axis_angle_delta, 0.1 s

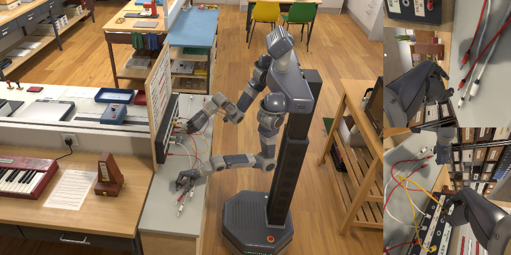R 482 110 208, 69 -16 -71, 22 98 -1, 2, tips 12 34 124, 17 56 125, 6 45 63, -10 43 56, -22 42 51. L 489 403 56, 37 61 -70, -90 42 -10, 13, tips 15 -27 124, 15 -67 125, 6 -44 74, -10 -40 66, -21 -39 60. Base. Camera 316 1390 1222, 9 -79 -61, -99 -11 -1

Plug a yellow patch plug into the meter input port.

right position: 2.2 2.8 -3.4; rotation: 0.08 -0.03 1.00 5.8; gripper: 0.0; thumb: 0.3 1.7 -0.6; index: 0.2 -1.6 -0.7; middle: 0.0 0.0 0.0; ring: 0.0 -0.1 0.0; little: 0.0 0.0 0.0
left position: -0.1 0.3 -0.7; rotation: -0.32 -0.50 0.81 1.4; gripper: 1.3; thumb: 0.1 0.0 0.0; index: -0.1 0.0 0.0; middle: 0.0 0.0 0.0; ring: 0.0 0.0 0.0; little: 0.0 0.0 0.0
